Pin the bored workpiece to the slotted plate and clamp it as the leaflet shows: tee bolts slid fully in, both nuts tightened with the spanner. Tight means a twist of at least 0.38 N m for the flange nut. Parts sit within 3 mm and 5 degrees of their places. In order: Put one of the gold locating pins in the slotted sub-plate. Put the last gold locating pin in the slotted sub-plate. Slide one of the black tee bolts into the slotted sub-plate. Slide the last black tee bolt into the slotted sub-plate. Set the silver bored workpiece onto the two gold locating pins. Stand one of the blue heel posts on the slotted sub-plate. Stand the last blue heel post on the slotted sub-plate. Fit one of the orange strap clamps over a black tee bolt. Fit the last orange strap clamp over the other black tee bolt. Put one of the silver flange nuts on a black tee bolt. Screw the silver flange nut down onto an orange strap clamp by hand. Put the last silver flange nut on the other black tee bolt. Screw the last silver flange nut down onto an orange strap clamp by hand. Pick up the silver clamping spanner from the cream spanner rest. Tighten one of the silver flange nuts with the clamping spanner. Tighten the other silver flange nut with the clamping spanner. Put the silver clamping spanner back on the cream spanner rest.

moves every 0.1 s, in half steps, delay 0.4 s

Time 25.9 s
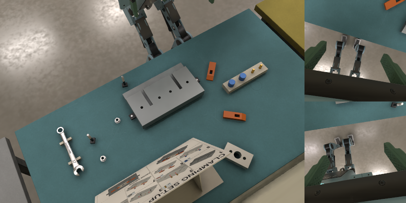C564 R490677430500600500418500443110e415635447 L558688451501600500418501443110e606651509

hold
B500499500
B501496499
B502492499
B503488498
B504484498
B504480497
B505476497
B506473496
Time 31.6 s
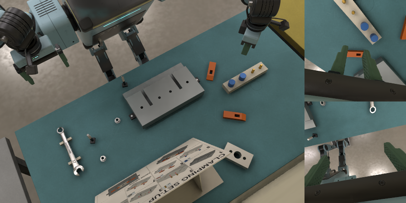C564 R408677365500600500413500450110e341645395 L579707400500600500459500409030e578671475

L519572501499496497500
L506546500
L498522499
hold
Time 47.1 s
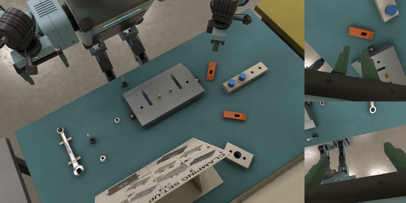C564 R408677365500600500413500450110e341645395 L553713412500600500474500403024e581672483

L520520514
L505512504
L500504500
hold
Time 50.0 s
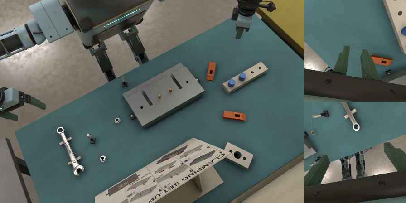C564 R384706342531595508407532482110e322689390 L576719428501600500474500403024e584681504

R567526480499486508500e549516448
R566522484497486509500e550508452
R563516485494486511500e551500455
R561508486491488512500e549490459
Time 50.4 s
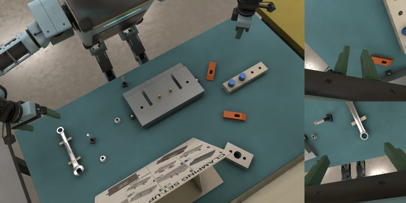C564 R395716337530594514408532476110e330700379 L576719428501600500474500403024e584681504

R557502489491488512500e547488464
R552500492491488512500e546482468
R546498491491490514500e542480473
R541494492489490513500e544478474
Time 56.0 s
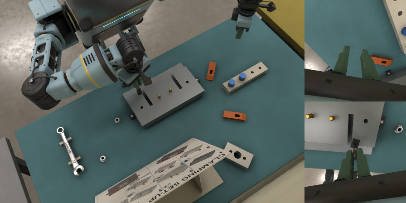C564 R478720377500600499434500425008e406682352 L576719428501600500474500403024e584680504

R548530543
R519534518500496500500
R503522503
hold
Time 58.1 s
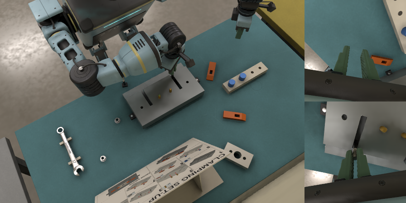C564 R509730393500600500447500415008e438685364 L576719428501600500474500403024e584681504

R511502481
R507502488
R505502493
hold
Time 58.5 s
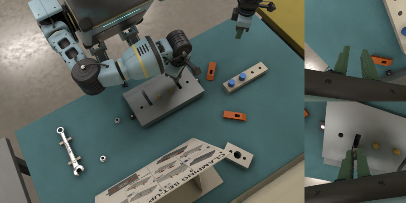C564 R514730385500600500447500415008e440685365 L576719428501600500474500403024e584680504

R501502496
hold
hold
R501502498498500499520
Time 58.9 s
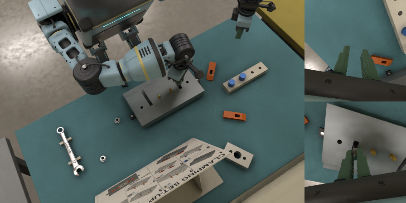C564 R515730382500600500447500415008e441685366 L576719428501600500474500403024e584680504

hold
hold
hold
R500496500
R500482500
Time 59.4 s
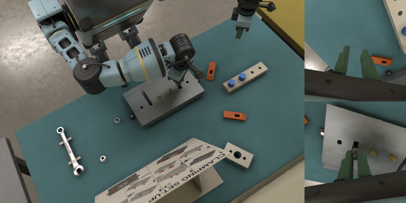C564 R515730382500600500447500415017e441685366 L576719428501600500474500403024e584680504

R497468501
R482460504
R459460506500500500506
R423468512e439478469
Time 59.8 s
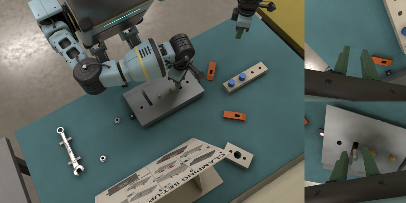C564 R515730381500600500447500415028e441685366 L576719428501600500474500403024e584680504

R393480518
R375490522502498501500
R370498522
R370504522
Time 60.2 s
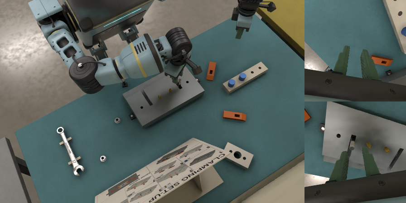C564 R511723382501600499447500415031e437682364 L576719428501600500474500403024e584680504

R373508521e397502479
R380518519501498503500
R395528519
R434534512
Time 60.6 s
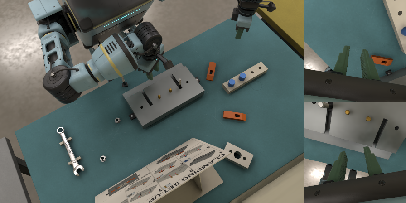C564 R486720386501600499448500414034e417680355 L576719428501600500474500403024e584680504

R473534505
R495522502
hold
hold
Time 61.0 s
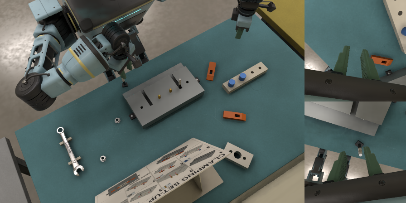C564 R461723390501600499449500414034e396683351 L576719428501600500474500403024e584680504

hold
R500514500
R500528500
R500534500
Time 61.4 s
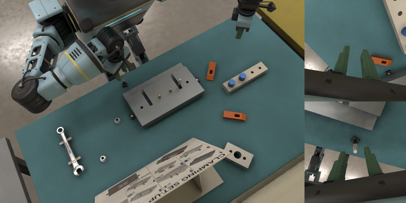C564 R458728391500600500449500414034e393686351 L576719428501600500474500403024e584680504

R500530500
R500518500
hold
hold
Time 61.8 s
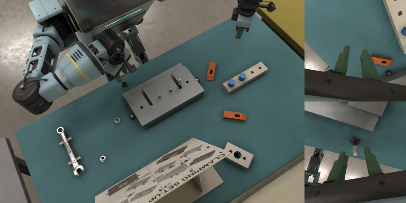C564 R458732391500600500449500414034e393687350 L576719428501600500474500403024e584680504

R500500500500500500473
hold
hold
hold
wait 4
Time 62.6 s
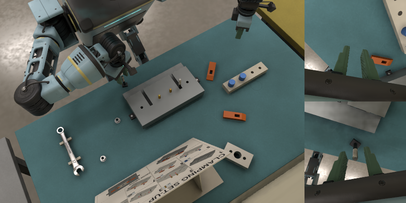C564 R458735391500600500449500414034e393690350 L576719428501600500474500403024e584680504

hold
R500500500500500500497
hold
hold
R500484500
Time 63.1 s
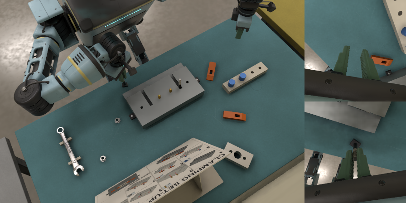C564 R458735391500600500449500414008e393690350 L576719428501600500474500403024e584680504

R503470499500506500500
R513460494500528500500
R522460491500552500500
R535470487500574500500e521464506
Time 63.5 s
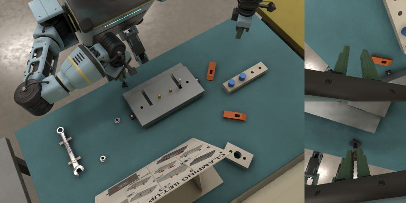C564 R458735391500600500449500414008e393690350 L576719428501600500474500403024e584680504

R540484483500590500500
R543494482500598500500
R543500482500596500500
R538502484501584498500
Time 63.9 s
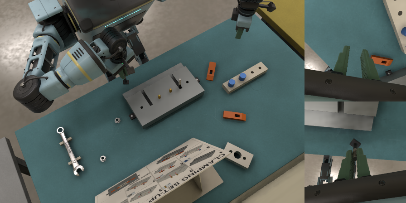C564 R461726390500600500428500431008e395685351 L576719428501600500474500403024e584680504

R530506488501570498500
R517510494500544500500
R508514496498520499500e506496502
R503510499498506499500
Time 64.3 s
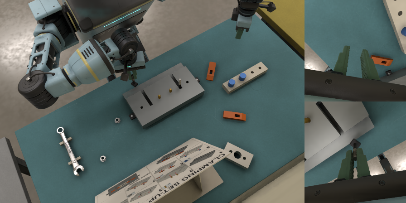C564 R470725386500600500400500494008e401680352 L576719428501600500474500403024e584680504

hold
hold
R500500500
hold
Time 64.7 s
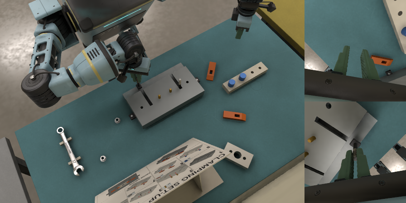C564 R474728384500600500403500522008e404679353 L576719428501600500474500403024e584680504

R501508496
R502514494
R502512494
R503508497
R505504493
R509502488
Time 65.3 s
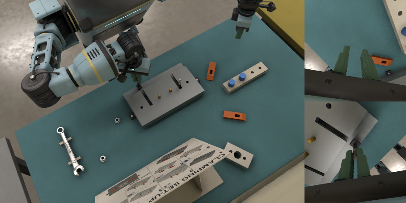C564 R474728384500600499403500522008e404679353 L576719428501600500474500403024e584680504

R512502479
R514502473
R518502468
R520502463
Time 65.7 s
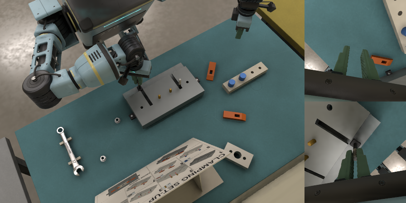C564 R475730383500600499403500522008e404680352 L576719428501600500474500403024e584680504

R522502457
R524502458
R523502462
R519502466
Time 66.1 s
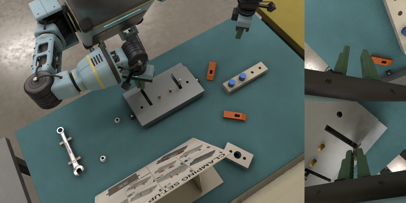C564 R478730378500600500403500522008e405681352 L576719428501600500474500403024e584680504

R514500473e506494502
R511500481
R507500488
R505500493
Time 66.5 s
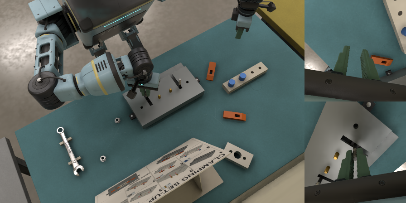C564 R482730369500600500403500522008e408683352 L576719428501600500474500403024e584680504

hold
hold
hold
R501502496498500499520
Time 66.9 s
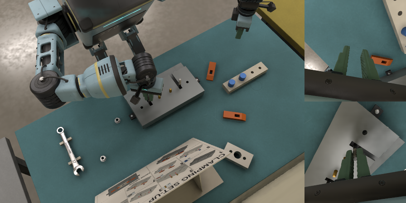C564 R485730365500600500403500522008e409682353 L576719428501600500474500403024e584680504

hold
hold
hold
R499490502
R499472502
